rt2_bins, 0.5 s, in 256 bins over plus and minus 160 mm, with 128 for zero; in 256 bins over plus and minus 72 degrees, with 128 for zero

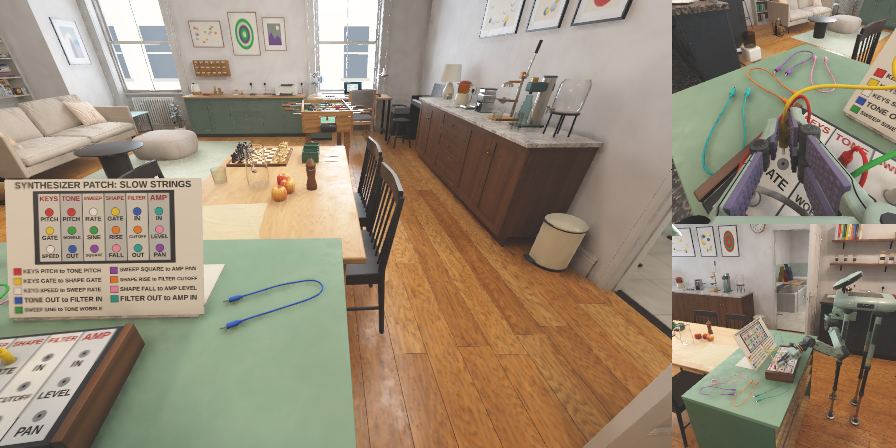R 475 701 113, 62 64 -46, 72 -70 0, 11. Base. Head -1 31. Camera 246 -2 490, 86 -2 -52, -2 -100 0

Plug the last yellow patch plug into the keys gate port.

0 123 123 117 128 128 128 255 128 128 128 128 128
